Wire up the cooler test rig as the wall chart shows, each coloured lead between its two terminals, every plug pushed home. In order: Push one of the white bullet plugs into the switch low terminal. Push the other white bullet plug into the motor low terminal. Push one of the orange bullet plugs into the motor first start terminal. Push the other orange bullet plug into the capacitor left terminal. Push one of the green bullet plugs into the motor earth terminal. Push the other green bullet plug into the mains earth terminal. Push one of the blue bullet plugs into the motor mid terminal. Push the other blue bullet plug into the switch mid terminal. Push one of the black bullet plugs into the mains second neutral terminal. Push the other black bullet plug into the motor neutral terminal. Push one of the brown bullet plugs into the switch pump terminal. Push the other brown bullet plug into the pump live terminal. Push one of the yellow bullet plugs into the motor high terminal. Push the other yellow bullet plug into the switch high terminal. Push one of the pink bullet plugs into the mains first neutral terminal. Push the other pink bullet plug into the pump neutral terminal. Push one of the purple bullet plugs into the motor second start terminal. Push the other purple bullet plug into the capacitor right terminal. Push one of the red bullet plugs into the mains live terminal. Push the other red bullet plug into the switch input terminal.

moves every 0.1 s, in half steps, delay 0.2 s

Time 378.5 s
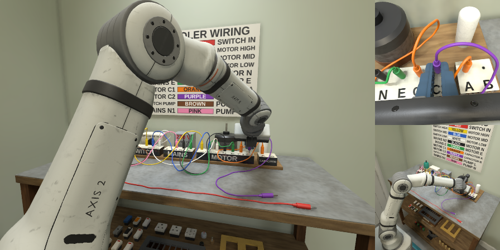C508 R560545425520564575597500475010e486482319

R500516500
R500520500
R500524500
R500526500
R501524498
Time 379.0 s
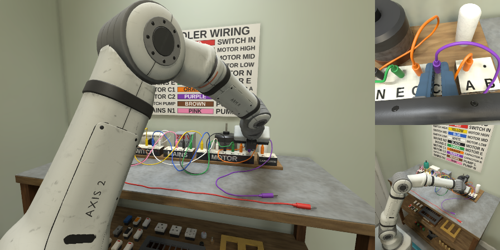C508 R560546425520563575597499475010e486482319

R501528498
R502502501499500502500
R502502501496500503500
hold
hold
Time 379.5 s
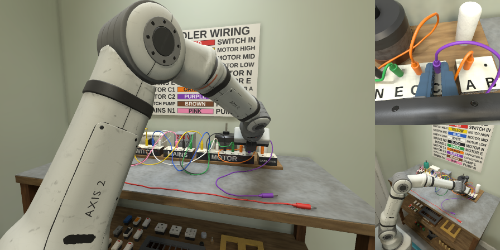C508 R560547425520562576597500475010e486482319

hold
hold
R500500500497500501500
R500498500
hold
hold
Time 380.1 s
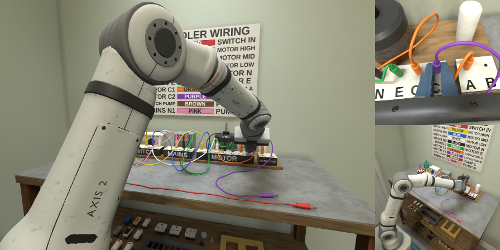C508 R560547425519564574597500475010e486482319

R500498500500500500514
R500498500500500500507
hold
hold
R499498497
R497484485
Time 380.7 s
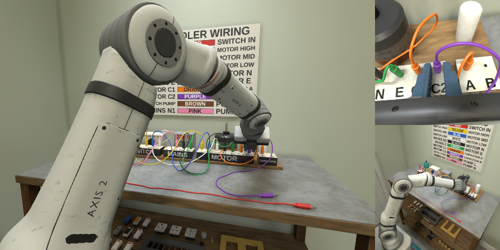C508 R560547425519564574597500475017e486482319

R491468470
R487452457496496495500
R487444452490490493500
R489446456484484487500
R491452466479480484500
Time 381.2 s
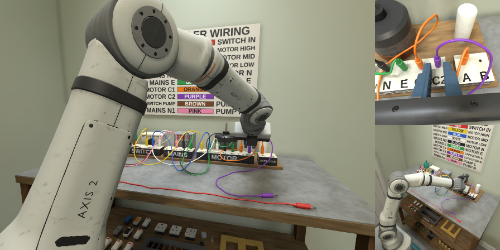C508 R559542420519564574597499476017e483480315

R491460475475476482500
R492462477475476482500
R493464476476476481500
R492468473476474481500
R490472468476474481500
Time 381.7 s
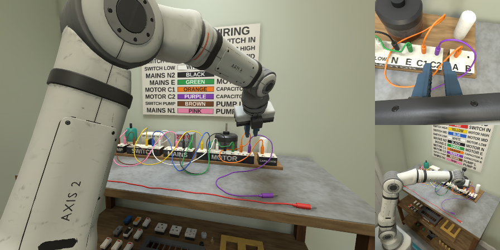C508 R556529411516575565598483495017e479478310

R487480464475476482500
R484484462475476482500
R483490459476476481500
R482496457476476481500
R482500457475476482500
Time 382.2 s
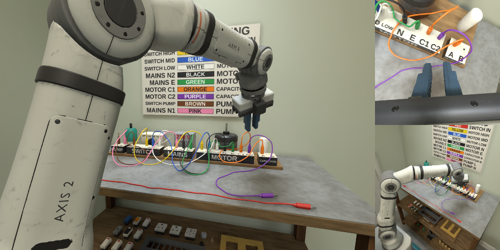C508 R554523402517584551592468522017e476477308

R481502458474476481500
R481504458474476481500
R482502457476474481500
R484506458476474481500
R482506457475476482500
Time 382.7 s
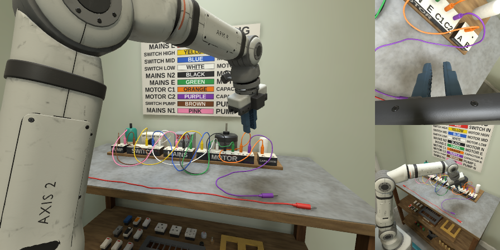C508 R549522391522590536578461549017e471475304

R481506458475476482500
R484504458475476482500
R484504458476476481500
R483506459476476481500
R483508459476476481500
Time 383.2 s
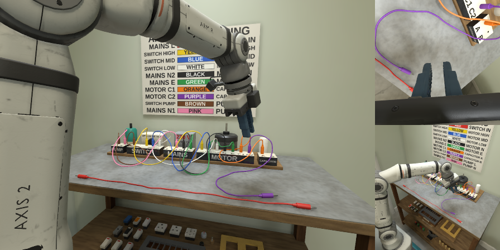C508 R545523380531592523558463572017e464474298

R486512458475476482500
R488516459475476482500
R488520462475476482500
R488524467475476480500
R493528471476476481500
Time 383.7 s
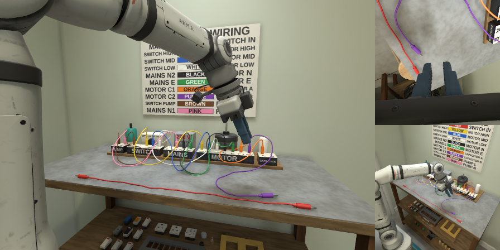C508 R541526370543590511535472590017e458473290

R496532473476476481500
R501536478475476482500
R504542484475476482500
R509554491479478484500
R512562495482482486500
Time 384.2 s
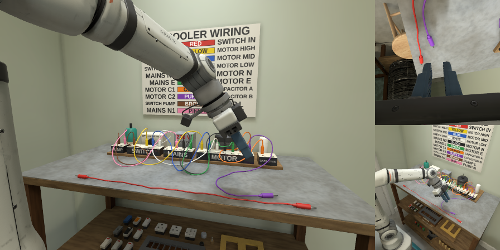C508 R540533363556583503510489599017e454473285

R513564498489488492500
R512556499
R507534499
hold
hold
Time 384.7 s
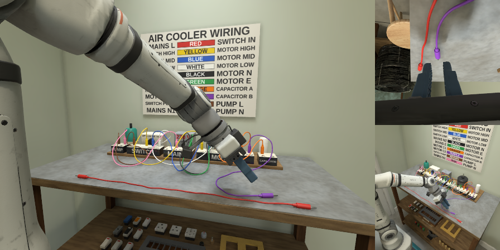C508 R542548362564577501496502600017e456473288

hold
R518510500499500497500
R537522499
R545530501
R538528500
